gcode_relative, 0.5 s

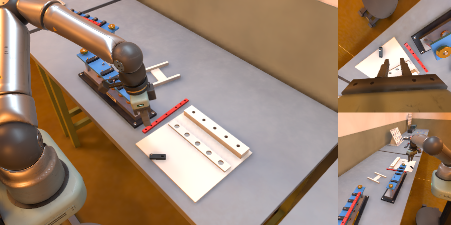R 377 -60 124, 11 -10 -99, 52 85 -2, 31. Camera 24 -570 782, 46 52 -72, 75 -66 -1

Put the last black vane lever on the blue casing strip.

G91 G1 X-17.8 Y-64.0 Z-49.1 A-0.6 B-3.4 C-11.3 S30.5
